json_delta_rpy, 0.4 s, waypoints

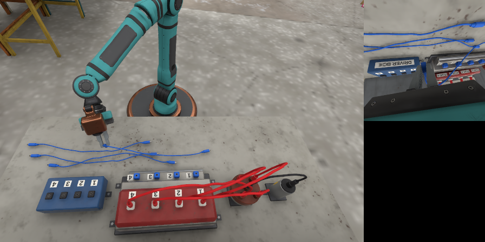R 485 -442 98, 71 -5 -70, 7 100 0, 11. Base. Camera 892 -355 720, -50 32 -81, 44 89 8

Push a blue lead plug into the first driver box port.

{"arm": {"position": {"x": 98.6, "y": -71.2, "z": 10.0}, "rotation": {"roll": -1.7, "pitch": -18.5, "yaw": -16.6}, "grip": 0.00}, "base": {"forward": 0.2, "left": 0.0, "turn_left": 0.0}}
